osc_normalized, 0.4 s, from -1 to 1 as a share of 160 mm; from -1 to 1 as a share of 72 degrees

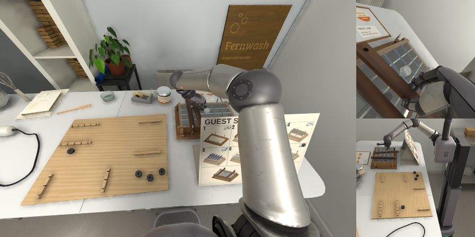R 559 -144 134, 0 -1 -100, -2 -100 1, 19, tips 13 22 105, 20 53 106, 6 54 105, -8 36 47. Base. Head -6 49. Camera 128 -3 563, 66 -7 -75, -10 -100 0

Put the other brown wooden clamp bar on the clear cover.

[0.006, -0.017, -0.007, 0.005, -0.001, 0.001, 0.91, 0.000, 0.000, 0.000, 0.000, 0.000, 0.000, 0.000, 0.000, 0.000, 0.000, 0.000, 0.000, 0.120, -0.522, 0.000, 0.000, 0.000]
